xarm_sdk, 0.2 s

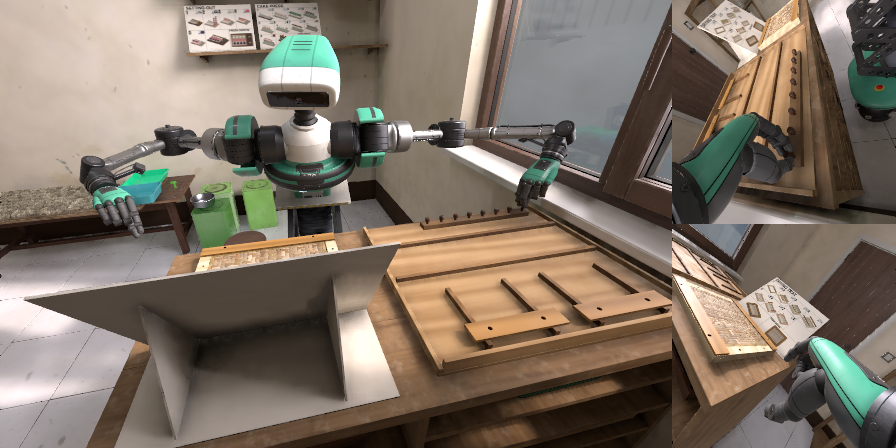R 419 -434 113, 36 32 -88, 66 58 48, 50, tips 15 2 124, 15 91 125, 6 44 74, -9 40 66, -21 40 59. L 309 655 50, 0 0 -100, -52 85 0, 6, tips 15 -37 124, 24 -56 125, 7 -58 125, -10 -40 59, -21 -40 54. Base. Camera 1102 19 476, -87 5 -49, 9 100 -4
right.set_servo_cartesian([418.5, -433.7, 113.1, 151.2, 0.0, 131.4])
right.set_gripper_position(446)
right.move_thumb(15.0, 2.0, 124.3)
right.move_index(15.3, 91.3, 125.4)
right.move_middle(6.4, 43.6, 74.4)
right.move_ring(-9.5, 40.4, 66.3)
right.move_little(-21.5, 39.6, 59.4)
left.set_servo_cartesian([308.8, 655.4, 50.2, -179.8, -0.1, -148.7])
left.set_gripper_position(49)
left.move_thumb(15.2, -36.6, 124.0)
left.move_index(23.8, -56.1, 125.2)
left.move_middle(6.6, -58.3, 125.3)
left.move_ring(-9.6, -40.1, 59.3)
left.move_little(-21.2, -40.1, 53.7)
base.move(0.0, 0.0, 0.0)

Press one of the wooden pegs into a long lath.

right.set_servo_cartesian([418.5, -433.8, 113.1, 151.2, 0.0, 131.4])
right.set_gripper_position(444)
right.move_thumb(14.9, 1.8, 124.3)
right.move_index(15.3, 91.4, 125.4)
right.move_middle(6.4, 43.6, 74.5)
right.move_ring(-9.5, 40.4, 66.4)
right.move_little(-21.4, 39.6, 59.5)
left.set_servo_cartesian([309.0, 655.4, 66.8, -179.8, -0.1, -148.7])
left.set_gripper_position(0)
left.move_thumb(16.0, -47.2, 120.5)
left.move_index(23.1, -50.6, 123.4)
left.move_middle(6.3, -52.6, 123.0)
left.move_ring(-9.6, -41.1, 57.3)
left.move_little(-21.2, -41.1, 51.7)
base.move(0.0, -0.2, 0.0)
